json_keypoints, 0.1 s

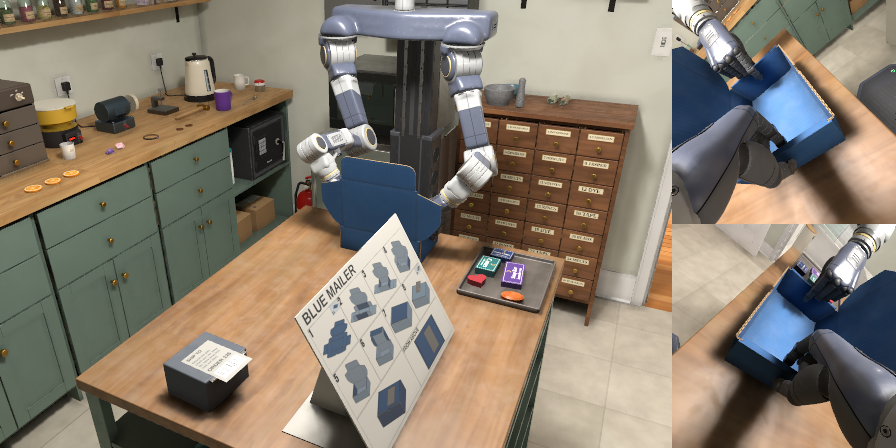R 460 33 935, 0 0 -100, -3 100 0, 0, tips 16 41 124, 17 65 124, 7 45 62, -11 43 56, -22 42 51. L 450 267 934, 0 0 -100, -3 100 0, 2, tips 15 -33 124, 16 -56 126, 6 -45 62, -10 -43 56, -22 -42 51. Base. Camera 1812 741 1685, -78 -44 -45, -48 88 -2
{"right": {"points": [460.4, 33.2, 1055.4, 460.6, 23.1, 935.4, 459.9, 43.1, 935.4], "thumb": [15.9, 41.3, 123.7], "index": [16.7, 64.7, 123.5], "middle": [6.8, 45.3, 62.4], "ring": [-10.5, 42.7, 56.3], "little": [-21.9, 41.5, 51.0]}, "left": {"points": [450.0, 267.7, 1053.9, 449.8, 278.4, 933.9, 450.5, 256.0, 934.0], "thumb": [15.2, -33.5, 124.2], "index": [16.5, -56.4, 125.9], "middle": [6.4, -45.4, 62.4], "ring": [-9.9, -43.4, 55.6], "little": [-22.1, -42.1, 50.8]}, "base": [0.0, 0.0, 0.000]}

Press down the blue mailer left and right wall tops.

{"right": {"points": [460.3, 33.2, 1055.5, 460.7, 19.7, 935.5, 459.8, 46.5, 935.5], "thumb": [15.9, 29.3, 123.7], "index": [16.7, 72.6, 124.5], "middle": [6.8, 44.8, 65.4], "ring": [-10.6, 41.7, 58.3], "little": [-21.2, 40.5, 52.4]}, "left": {"points": [450.0, 267.6, 1053.3, 449.7, 281.8, 933.2, 450.7, 252.5, 933.4], "thumb": [15.2, -25.9, 123.6], "index": [15.4, -65.9, 124.9], "middle": [6.3, -44.6, 63.2], "ring": [-9.9, -43.0, 56.6], "little": [-22.0, -42.1, 52.3]}}
